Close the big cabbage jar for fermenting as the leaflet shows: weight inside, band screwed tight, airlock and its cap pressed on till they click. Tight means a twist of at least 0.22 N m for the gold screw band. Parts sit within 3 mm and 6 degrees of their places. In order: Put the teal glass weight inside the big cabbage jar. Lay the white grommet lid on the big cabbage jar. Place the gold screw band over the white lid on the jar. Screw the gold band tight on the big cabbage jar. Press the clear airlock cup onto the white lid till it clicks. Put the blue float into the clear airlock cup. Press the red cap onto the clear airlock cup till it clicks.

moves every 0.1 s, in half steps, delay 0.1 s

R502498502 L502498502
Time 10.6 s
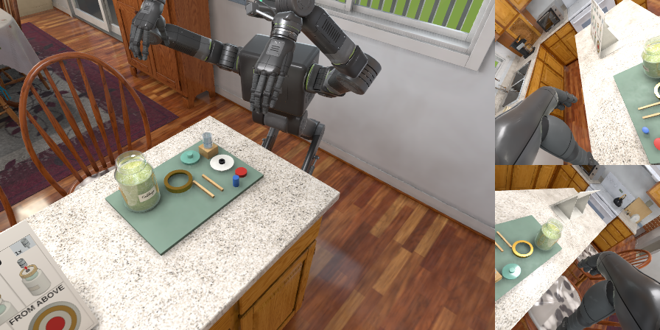C543 R422616512500600500453500412096t515488623i521606624m504606625r487607622l472604602e404625578 L508612435500600500547500588096t515512623i521394624m504394625r487393622l472396602e575616472

Rm500498500
Ri498500500m500481499r500489501l500498501
Ri496500500m500456485r500458494l502476507
Ri495500500m502444462r502436467l506446496
Rm502458456r503448447l507438468
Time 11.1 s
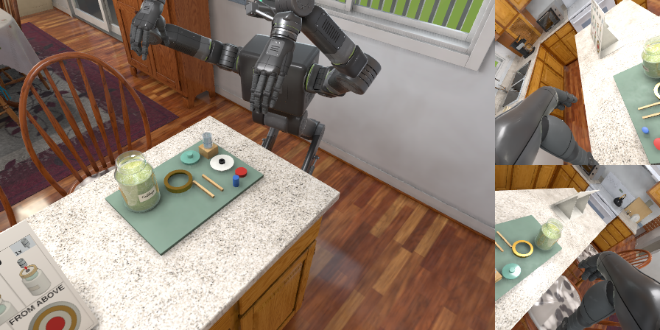C543 R422616512500600500453500412081t515488623i518606624m504562610r488564615l474578609e404625578 L508612435500600500547500588096t515512623i521394624m504394625r487393622l472396602e575616472

Ri498500500m502481468r502475456l504461454
Rl502488462
Rm500498493
Rm500500495r500501495l501500494
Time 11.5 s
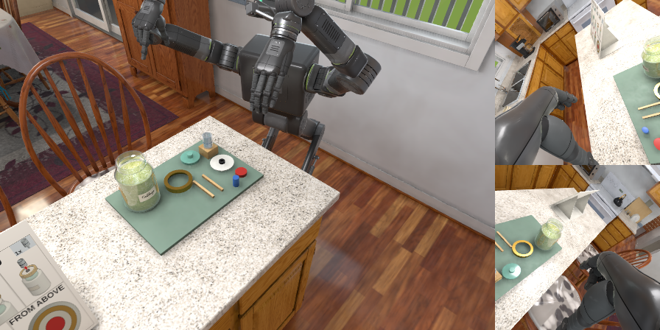C543 R422616512500600500453500412072t515488623i516605624m506543578r490539571l479539562e404625578 L508612435500600500547500588096t515512623i521394624m504394625r487393622l472396602e575616472

Rr500500498l500500498 B501503505
Rr500500498l500500499 B504510518
Rr500500498 B508519534
Rr500500498 B511528549
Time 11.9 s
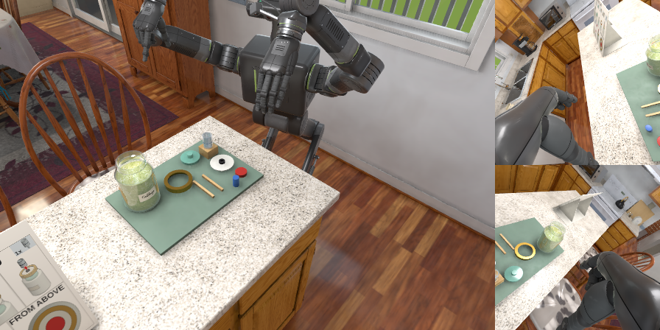C543 R427617505501600499457500410072t515488623i516605624m506544574r490539568l479539560e407625568 L516611432501600500543500590096t515512623i521394624m504394625r487393622l472396602e584616471

B514535561
R509496496r500501499 B515539567
B515540567
B513537563
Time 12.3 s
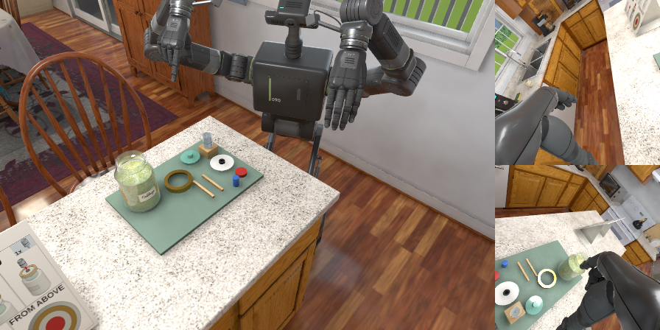C543 R456617472500600501475501403072t515488623i516605624m506544574r490540566l479539560e422625532 L558612417500600501525499597096t515512623i521394624m504394625r487393622l472396602e615616471

B511532555
L498496508 B509524542
B506514526
hold
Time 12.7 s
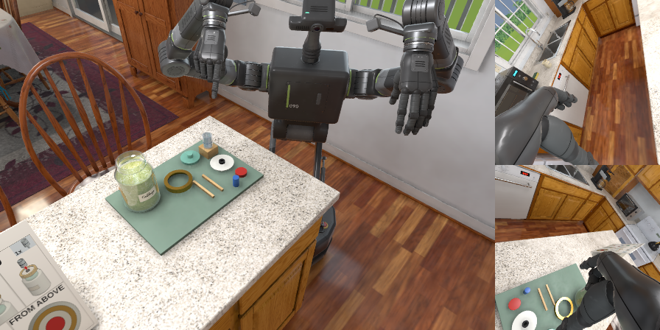C543 R479616455499600500488500401072t515488623i516605624m506544574r490540566l479539560e437625510 L588612415499600500512500599096t515512623i521394624m504394625r487393622l472396602e635616474

hold
hold
hold
hold
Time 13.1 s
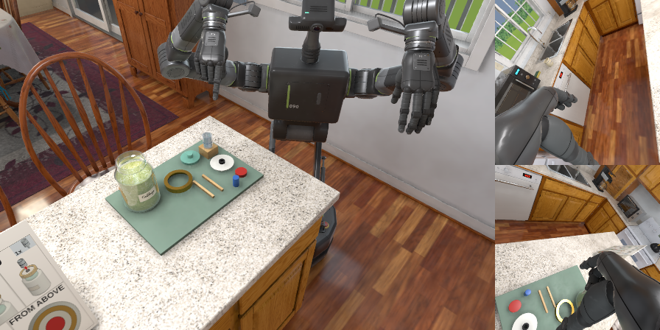C543 R477616456500600500488500401072t515488623i516605624m506544574r490540566l479539560e436625510 L585612415500600500512500599096t515512623i521394624m504394625r487393622l472396602e635616474

hold
hold
hold
hold
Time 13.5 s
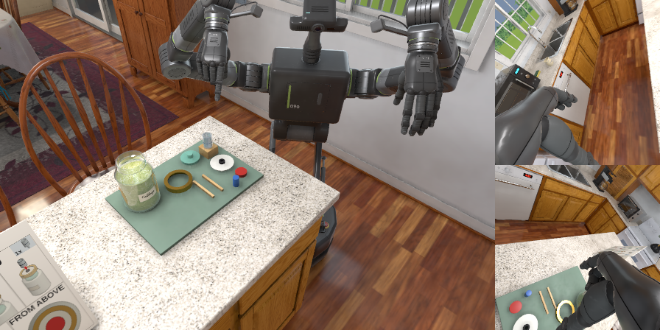C543 R478616455500600500488500401072t515488623i516605624m506544574r490540566l479539560e437625510 L586612415500600500512500599096t515512623i521394624m504394625r487393622l472396602e635616474

hold
R490520510t500501500i500499500e481508523
R478544518500498500500t500506502i499494502e463516547
R464564525500496500500t500511501i500489501e448530571
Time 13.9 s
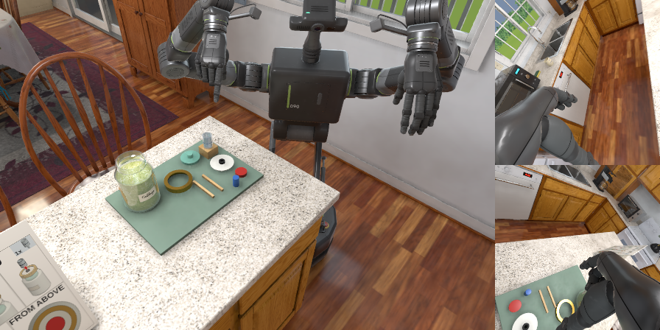C543 R476621457500600500489500401069t515489623i515604624m506544574r490540566l479539560e433627515 L586612415500600500512500599096t515512623i521394624m504394625r487393622l472396602e635616474

R457578530t500515501i500485501e446546574
R452586533500496500500i500488500e448560571
R452592533500496500500t500510500i500490500e453570568
R452592533500496498500t500512500i500488500e460570571
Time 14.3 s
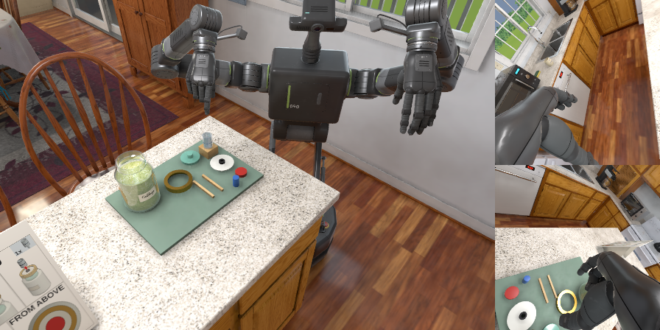C543 R466638463500600500491500400046t515505625i515587625m506544574r490540566l479539560e422638529 L586612415500600500512500599096t515512623i521394624m504394625r487393622l472396602e635616474

R452592535500496498500t500513500i500488500
R452592535500496500500t500511500i500489500
R452592533500496500500t500509500i500495500
R454594533500496500500t500498500
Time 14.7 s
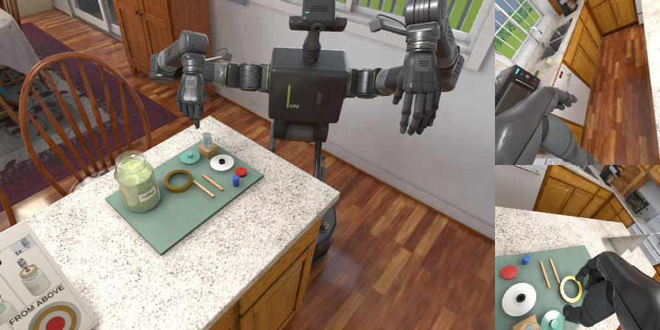C543 R455658469500600500494500400026t515518625i515574626m506544574r490540566l479539560e417652546 L586612415500600500512500599096t515512623i521394624m504394625r487393622l472396602e635616474

R454592533500496500500t501508498i501488498m500500499r500500499l500500499
R459590530500496500500t500501500i500497500m501500500r500500501l501500500
R464586527500496500500t500507499i500494499m501500500r501500500
R477574520500496500500t501518496i502485496m500500498r500500498l500500498
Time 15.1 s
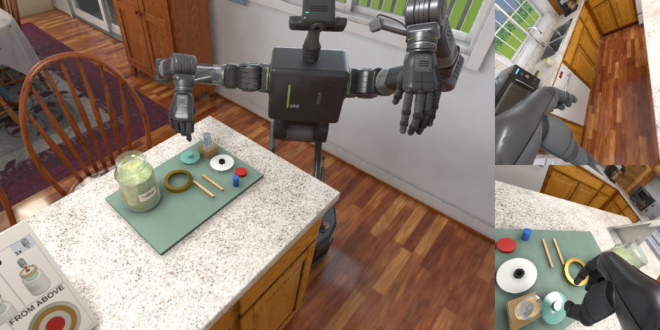C543 R446677475501600500497500400019t516522624i516569625m507544574r490540566l479539560e417662564 L586612415500600500512500599096t515512623i521394624m504394625r487393622l472396602e635616474

R488562510t499500500i499503500m499500501r499500500l499500500
R497536504r500500501l500500501
R500514502t499490502l500500501
hold
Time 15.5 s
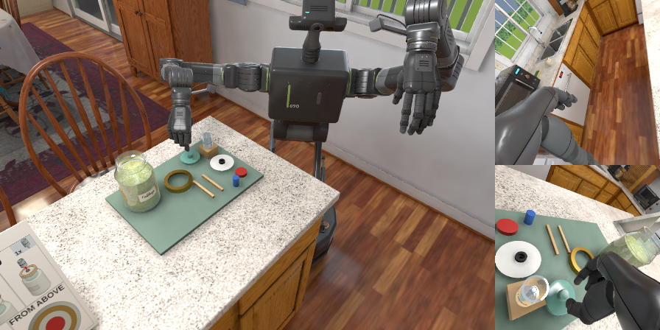C543 R445686476501600500498500400019t515523624i515571625m506543575r490540566l479539560e418665570 L586612415500600500512500599096t515512623i521394624m504394625r487393622l472396602e635616474

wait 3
R504496501
R504494501
hold
R504496501
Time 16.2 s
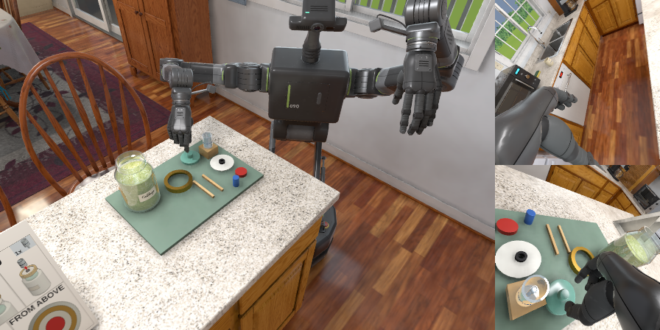C543 R445686476501600500498500400021t515522624i515572625m506544575r490540566l478539559e418664570 L586612415500600500512500599096t515512623i521394624m504394625r487393622l472396602e635616474

hold
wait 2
R502512500500498502500
R502526498
R502534500
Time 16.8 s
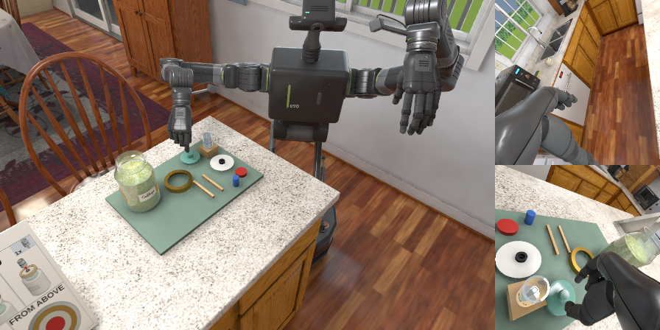C543 R445688476500600500499500400021t515522624i515572625m506544575r490540566l478539559e419665570 L586612415500600500512500599096t515512623i521394624m504394625r487393622l472396602e635616474

R502534500t500503500i500498500
R502530502t500505500i500496500
R502522500
R502510500t500504500i500496500
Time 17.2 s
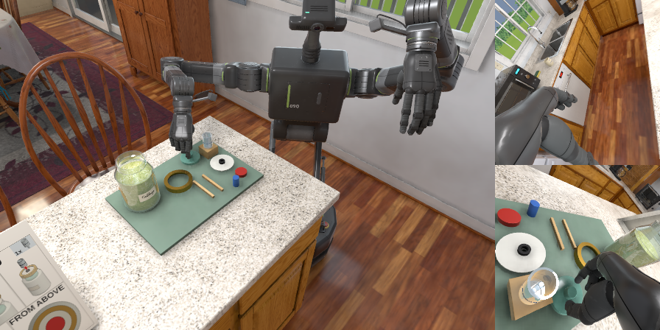C543 R445695476500600500499500400016t515525624i515570625m506543575r490540566l478539559e419665572 L586612415500600500512500599096t515512623i521394624m504394625r487393622l472396602e635616474

Rt500503500i500496500
Rt500503500i500496500
Rt500503500i500496500
Rt500504500i500496500
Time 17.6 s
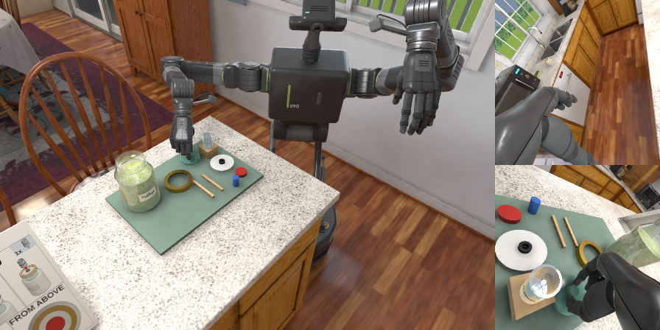C543 R445696476500600500499500400010t515529624i516565625m506543575r490540566l478539559e419665573 L586612415500600500512500599096t515512623i521394624m504394625r487393622l472396602e635616474

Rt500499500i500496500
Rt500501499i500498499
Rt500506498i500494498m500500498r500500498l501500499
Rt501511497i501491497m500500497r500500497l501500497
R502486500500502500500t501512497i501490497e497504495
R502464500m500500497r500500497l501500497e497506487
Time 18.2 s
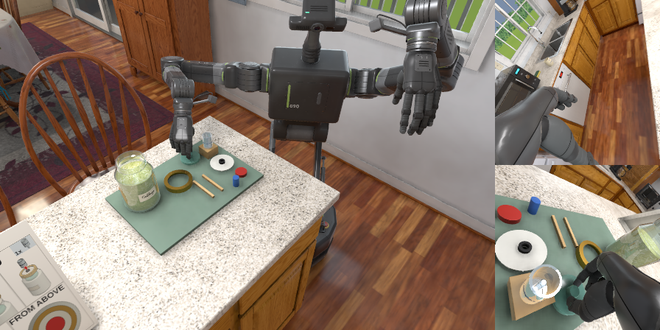C543 R445695476500600500499500400008t515530624i515563625m506544572r491540564l479539557e419665572 L586612415500600500512500599096t515512623i521394624m504394625r487393622l472396602e635616474

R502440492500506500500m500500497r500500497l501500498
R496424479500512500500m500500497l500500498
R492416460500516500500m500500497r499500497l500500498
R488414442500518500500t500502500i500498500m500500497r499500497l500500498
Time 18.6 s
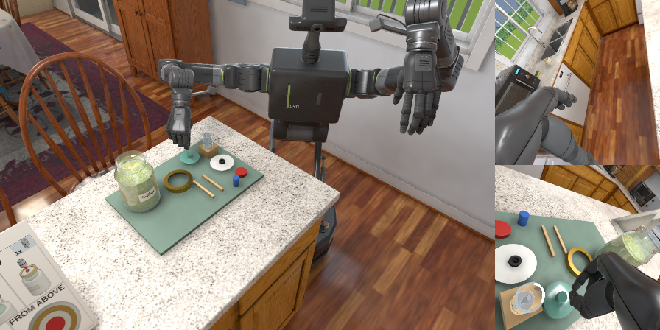C543 R443681472500600500491500400000t516540621i517554622m506544569r491540561l479539555e417663563 L586612415500600500512500599096t515512623i521394624m504394625r487393622l472396602e635616474

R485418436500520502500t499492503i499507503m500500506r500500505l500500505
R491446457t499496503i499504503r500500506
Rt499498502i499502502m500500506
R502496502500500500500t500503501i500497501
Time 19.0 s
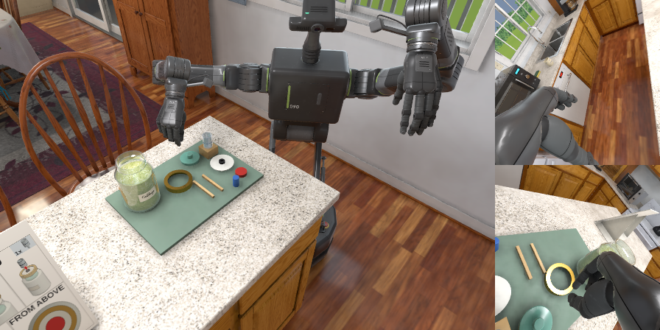C543 R441671462500600500482500402000t515536624i516558625m506543574r490540565l479539559e416658551 L586612414500600500512500599096t515512623i521394624m504394625r487393622l472396602e635616474

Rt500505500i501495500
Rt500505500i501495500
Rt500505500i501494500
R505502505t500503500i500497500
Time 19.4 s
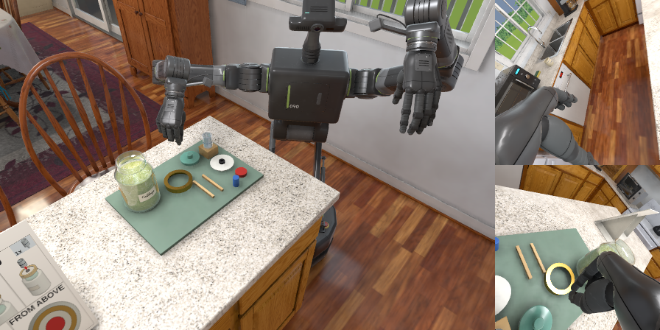C543 R441670463500600500483500402000t515541625i517554626m506543574r490540566l479539560e416658551 L586612415500600500512500599096t515512623i521394624m504394625r487393622l472396602e635616474

R508518518t500496501i499504501
R509536533500498500500t500487500i499513500
R513550546t500482500i498519500
R514554550500498500500t500485499
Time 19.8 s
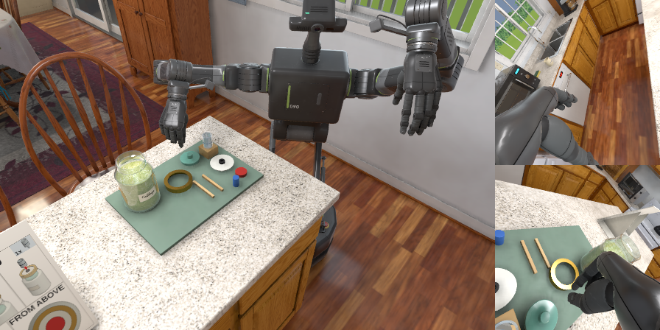C543 R442676467500600500483500401003t515534625i516559627m506543574r490540566l479539560e416659555 L586612415500600500512500599096t515512623i521394624m504394625r487393622l472396602e635616474

R513550546500498500500i499509499
R511540535500498500500
R508520520
hold
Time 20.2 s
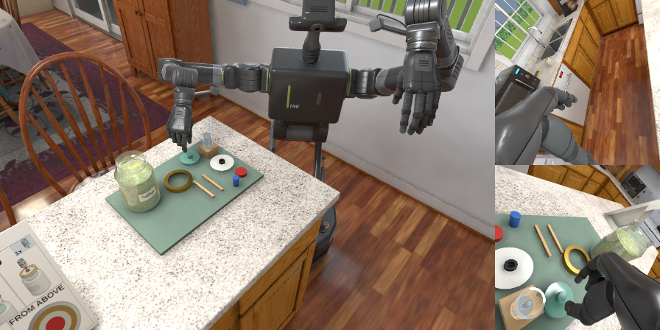C543 R444686476500600500485500401020t515522624i515572626m506544574r490540566l479539560e418663568 L586612415500600500512500599096t515512623i521394624m504394625r487393622l472396602e635616474

hold
R502498500
hold
R502508500
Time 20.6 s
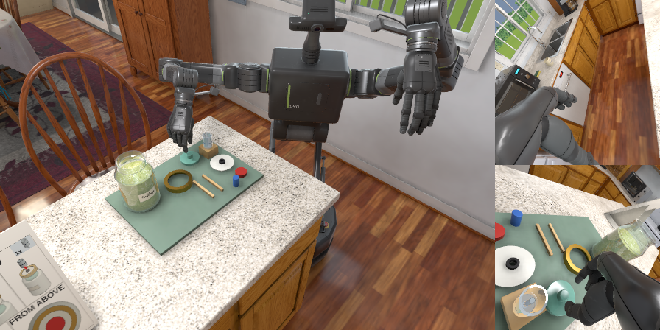C543 R445686476500600500485500401021t515522624i515572626m506544574r490540566l479539560e418664568 L586612415500600500512500599096t515512623i521394624m504394625r487393622l472396602e635616474

R500522500
R500532500500498500500
R500536502t500502500i500498500
R502532502t500505500i500494500
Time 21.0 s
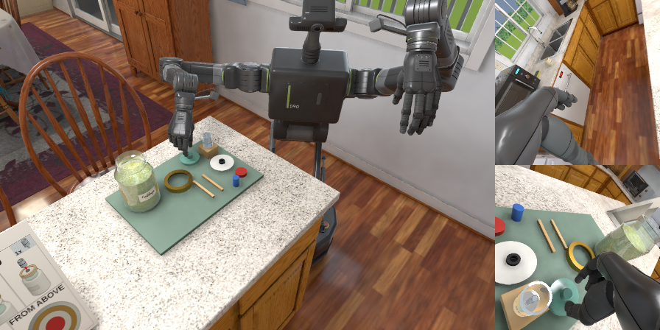C543 R444691475500600500485500401021t515522624i515572626m506544574r490540566l479539560e418664569 L586612415500600500512500599096t515512623i521394624m504394625r487393622l472396602e635616474

R504524501t500505500
R504514501t500505500i500494500
Rt500504500i500494500
R502498500500502500500t500504500i501494500
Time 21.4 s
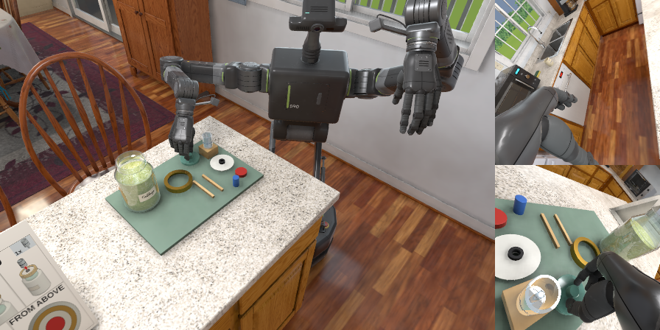C543 R444696475500600500485500401011t515528624i515565626m506543574r490540566l479539560e419664571 L586612415500600500512500599096t515512623i521394624m504394625r487393622l472396602e635616474

Rt500504500i501494500
Rt500501500i500496499
Rt501506498i501492497m500500499r500500499l500500499
R502498502t501512496i502487495m500500497r500500497l500500497
Rt501515495i502485495l501500497
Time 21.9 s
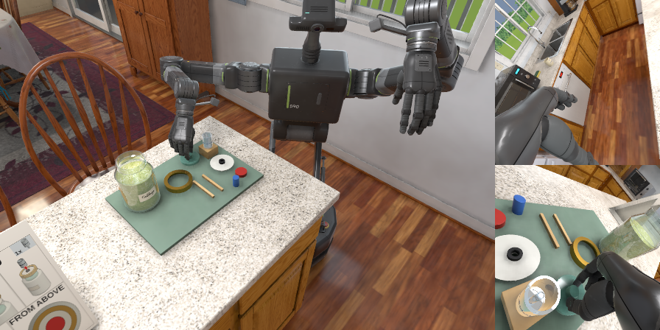C543 R444696475500600500485500401009t515529624i515562625m506544574r490540565l479539559e419664571 L586612415500600500512500599096t515512623i521394624m504394625r487393622l472396602e635616474

Ri502487496m500500497r500500497
R502490500i502486496m500500497r500500497l501501498
R502470500m500500497l501500498
R503448496500504502500m500500497r500500497l500500498
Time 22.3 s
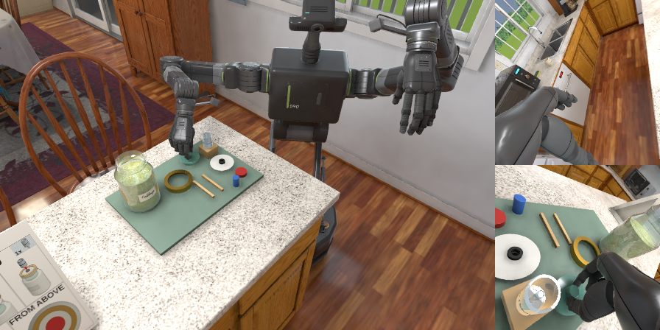C543 R444695475500600500485500401008t515530624i515561626m506544570r490540561l479540556e419664571 L586612415500600500512500599096t515512623i521394624m504394625r487393622l472396602e635616474

R499430484500508502500m500500497r500500497l500500498
R493418466500510500500
R488414449500512500500t502514496m500500497r500501498l500501498
R485412436500514500500
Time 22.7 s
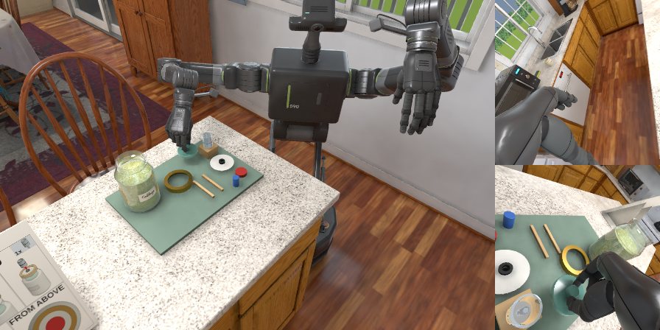C543 R443681471500600500479500402008t515530624i515561626m506544567r490540559l479540553e416661559 L586612415500600500512500599096t515512623i521394624m504394625r487393622l472396602e635616474

R484412429500516500500m500500497r500501498l500501498
R482414429500516500500e506458405 Le500500500
R476420428500514502500
R468422428500514502500m500501499r499502499l500501499
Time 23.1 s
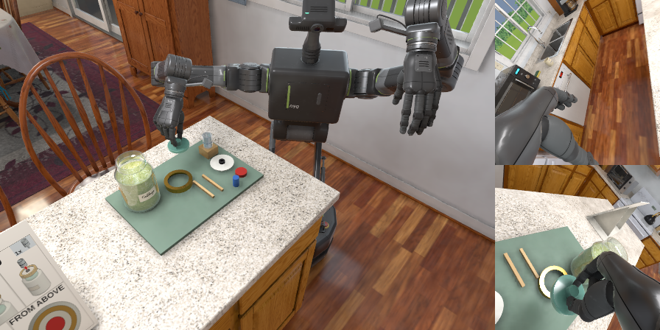C543 R439664456501600500469501405008t515530624i515561626m506544564r490541557l478541551e417653539 L586612415500600500512500599096t515512623i521394624m504394625r487393622l472396602e635616474

R458432430500514502500
R445438429498516502500
R432452433498516502500
R426464435500514502500
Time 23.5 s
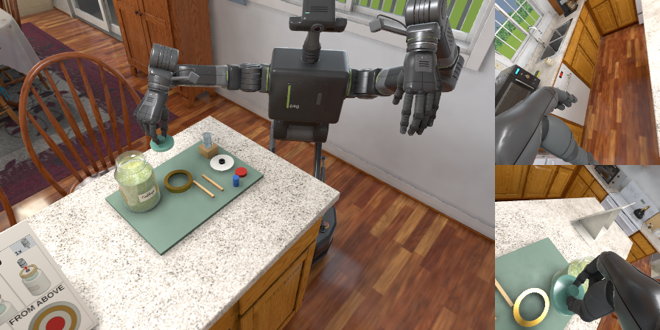C543 R429651441501600500459501409008t515530624i515561626m507545563r490542556l478542551e422645524 L586612415500600500512500599096t515512623i521394624m504394625r487393622l472396602e635616474

R424476443500512502500
R435488452498512502500
R457512471498510502500
R477526485497508504500
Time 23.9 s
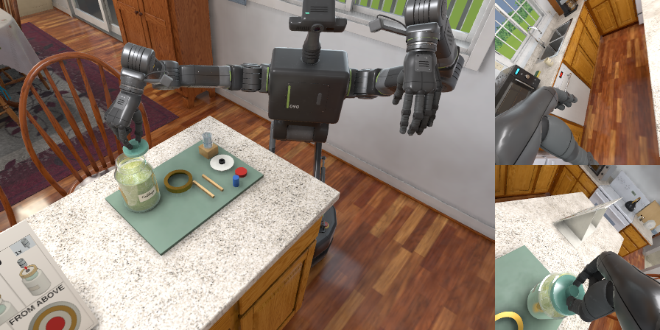C543 R416647430501600501452501412008t515530624i515561626m507545563r490543556l478542551e426642517 L586612415500600500512500599096t515512623i521394624m504394625r487393622l472396602e635616474

R491522496
hold
hold
hold
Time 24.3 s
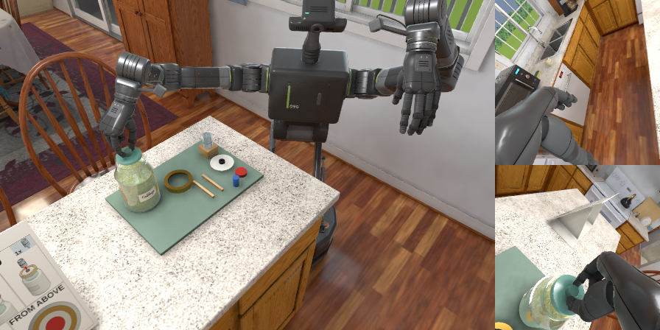C543 R412651428500600500449500414008t515530624i515561626m507545563r490543556l478542551e425644516 L586612415500600500512500599096t515512623i521394624m504394625r487393622l472396602e635616474

R502500502
R502504502
R502512502
R504516503
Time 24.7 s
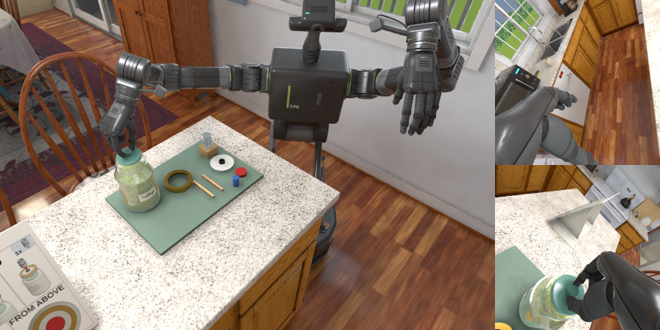C543 R412652428500600500449500414008t515530624i515561626m507545563r490543556l478542551e425644517 L586612415500600500512500599096t515512623i521394624m504394625r487393622l472396602e635616474

R504522503
R502526502
R502528502
R502528502e495508513
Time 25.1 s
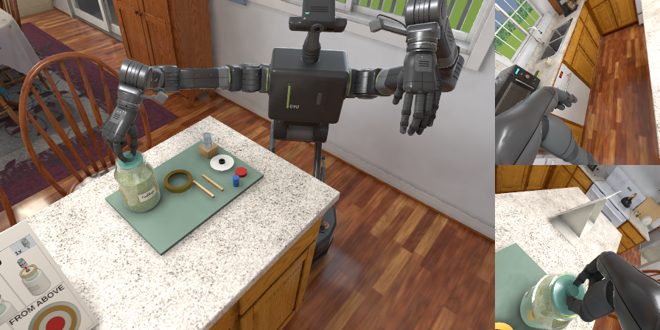C543 R412658428499600500449500414008t515530624i515561626m507545563r490543556l478542551e424647519 L586612415500600500512500599096t515512623i521394624m504394625r487393622l472396602e635616474

R504528503
R504526501500500498500
R504524503
R502518502
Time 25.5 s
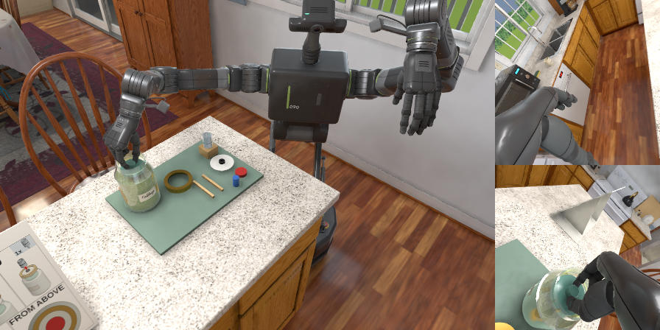C543 R412664428500600500449500414008t515530624i515561626m507545563r490543556l478542551e422649521 L586612415500600500512500599096t515512623i521394624m504394625r487393622l472396602e635616474

R502508502
hold
hold
Rt500507499i501493498
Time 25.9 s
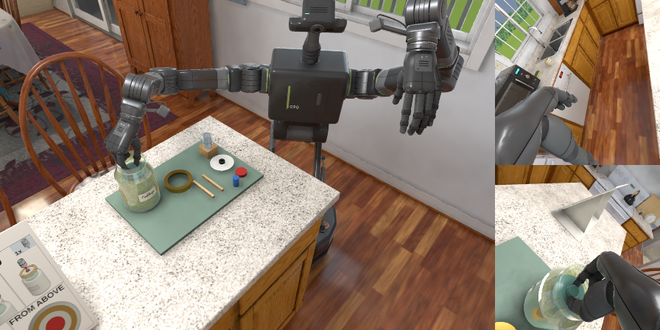C543 R412666428500600500449500414008t515530624i515561626m507545563r490543556l478542551e422650521 L586612415500600500512500599096t515512623i521394624m504394625r487393622l472396602e635616474

R504498501500498500500t499500500i500499500
Rt500499500i500501500
R502494502t501499500i500502500
R502478502t501499500i500502500
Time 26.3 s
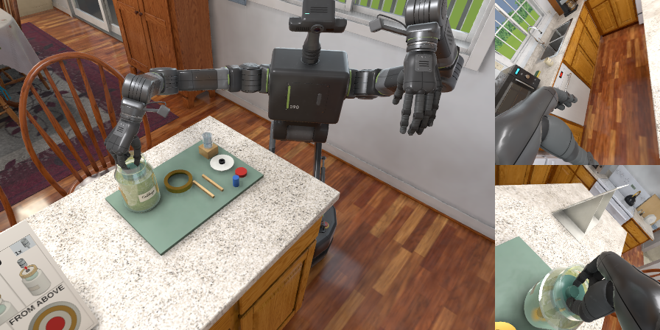C543 R412667428500600500450500414011t515528624i515563626m507545563r490543556l478542551e422650521 L586612415500600500512500599096t515512623i521394624m504394625r487393622l472396602e635616474

R504456503500502502500
R504430503
R509420506t499500500i500502500m500498503r500500503l500498504
R527438518t500501500m500498505r500499504l500499503
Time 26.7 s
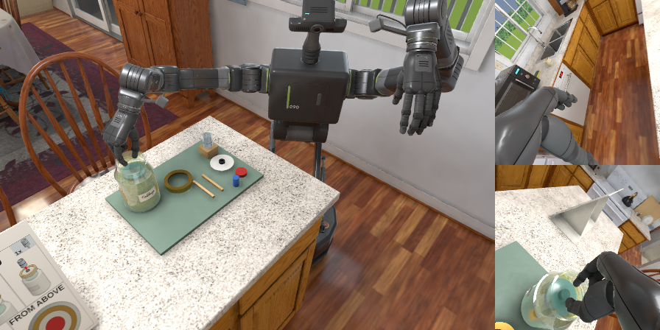C543 R413655428500600500449500414012t516527624i515564626m507545563r490542556l478541551e424645518 L586612415500600500512500599096t515512623i521394624m504394625r487393622l472396602e635616474

R545464530m500499507r500498507l501498506
R535484526t500501500m500500504r500499504
Ri500499499r500500504l500500503
Rm500500502r500500502l500500502 L502498502
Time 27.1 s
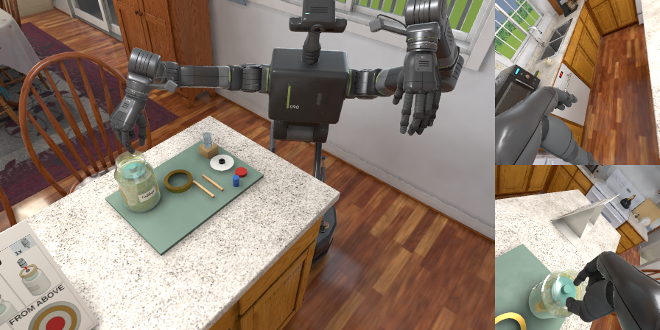C543 R419650432499600500449500414011t516528624i515566626m507543569r490541562l479539557e424644520 L586612415500600500512500599096t515512623i521394624m504394625r487393622l472396602e635616474

Rr500500502
Rm500500502r500500502l501499502
Rt499499500i499502501
Rt499491502i499512503m500500501
Rt499476502i499526502m500500502
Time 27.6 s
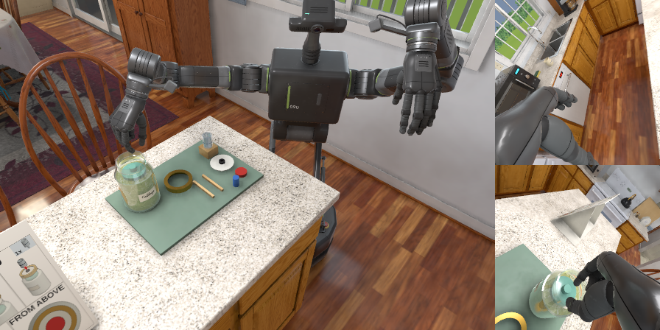C543 R419651432500600500449500414012t515528624i515567626m507543571r490541565l479539559e424644520 L586612415500600500512500599096t515512623i521394624m504394625r487393622l472396602e635616474

Rt500466499i500533498r500499500
Rt501468497i501528496m499500502r500499501
hold
Rm500501501
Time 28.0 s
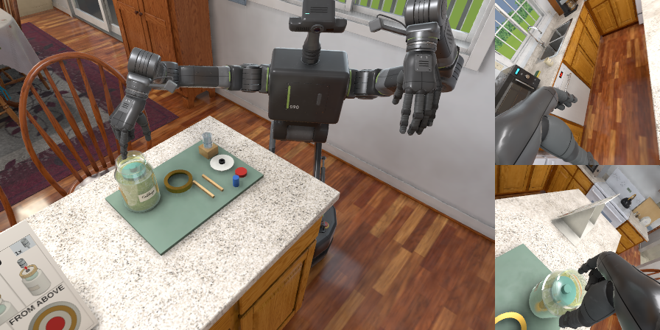C543 R419651432500600500449500414065t515492624i515602625m506543574r490540566l479539559e424644520 L586612415500600500512500599096t515512623i521394624m504394625r487393622l472396602e635616474

hold
hold
hold
R529498498500494500500t500510501i500495501
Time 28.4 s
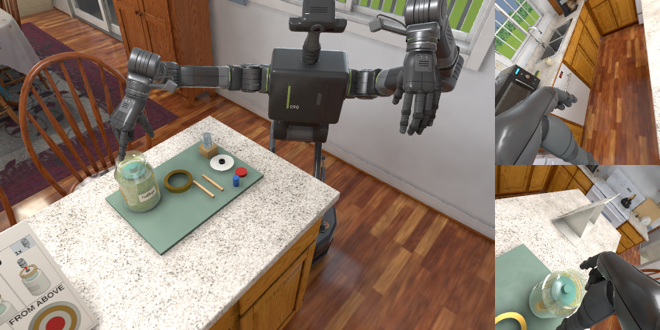C543 R419651432500600500449500414072t515488623i515605624m506544574r490540566l479539559e424644520 L586612415500600500512500599096t515512623i521394624m504394625r487393622l472396602e635616474

R559500494500486500500t500516501i500490501
R580510507500478500500t500515499i500487501
R589524525500476500500t500512493i500486494
R588538547500474500500t500511486i500487488
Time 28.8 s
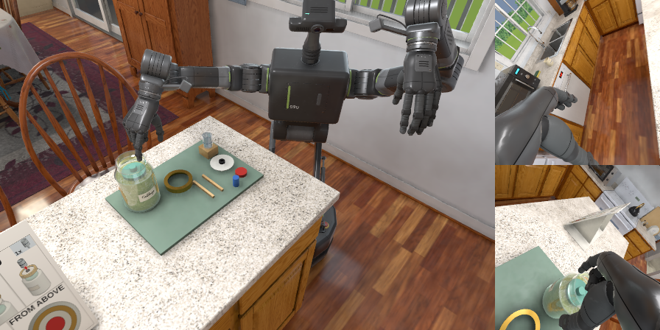C543 R433653433499600500461500408047t516505622i515590624m506544574r490540566l479539559e423646521 L586612415500600500512500599096t515512623i521394624m504394625r487393622l472396602e635616474

R585548561500470498500t500511484i500487483
R580552568500470498500t501510489i501490488
R577554569500470498500t500505494i501490494
R575556571500470498500t500503498i500497498
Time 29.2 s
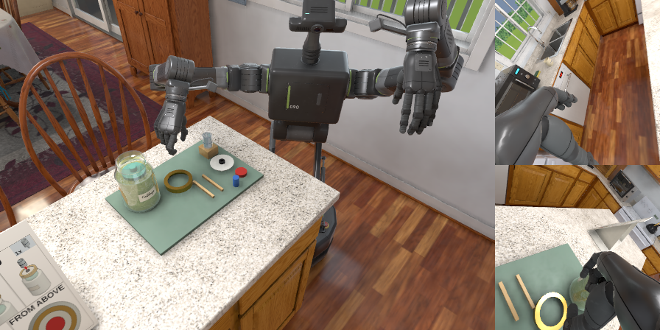C543 R449664446499600500480499402027t516518607i516575608m506544574r490540566l479539559e419652531 L586612415500600500512500599096t515512623i521394624m504394625r487393622l472396602e635616474

R577558571502470498500t500504500i500499500
R575556571500470498500t500503499i500498499m500500499r500500499
R573558571500470498500t500501500i500498500m500499500r500500499
R566558567500472500500i500499500
